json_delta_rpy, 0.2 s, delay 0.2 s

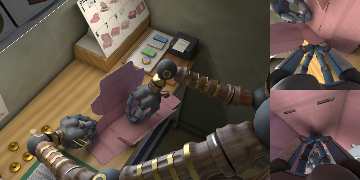R 571 33 824, 25 44 -86, -32 88 36, 0, tips 0 -6 179, 9 3 180, -2 10 181, -11 1 179. L 693 169 840, -14 -85 -50, -81 39 -43, 0, tips 0 9 180, 9 -1 180, 1 -11 180, -9 -1 180. Base. Camera 171 737 1983, 32 -56 -77, -85 -53 4

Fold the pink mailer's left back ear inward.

{"left": {"position": {"x": -20.7, "y": -13.7, "z": 5.9}}}
